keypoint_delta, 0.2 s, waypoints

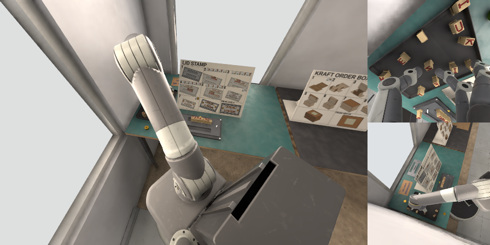R -179 618 670, 9 99 -10, 76 0 65, 32, tips 0 -29 176, 30 106 170, 0 26 179, -30 107 169. Base. Head -42 54. Camera 679, 0 81 59, 100 0 0

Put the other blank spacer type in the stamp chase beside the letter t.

R497481503497501496504501502t500500500i500515490m500499500r500515490 B500500500 E502500
